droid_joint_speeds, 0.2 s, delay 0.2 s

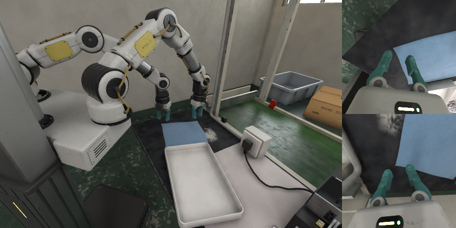R joints 23 51 -11 94 14 37 81, 432 -408 48, -2 1 -100, -85 53 3, 30. L joints -52 63 5 69 -5 47 52, 353 -248 48, -1 -2 -100, -10 -99 3, 30. Torso joints 635. Camera -322 -505 522, 81 26 -53, 31 -95 0

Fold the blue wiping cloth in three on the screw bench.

[0.02, 0.07, 0.01, -0.02, 0.01, -0.05, -0.01, 0.59, -0.01, 0.07, 0.00, -0.04, 0.00, -0.03, 0.01, 0.58, -0.001]
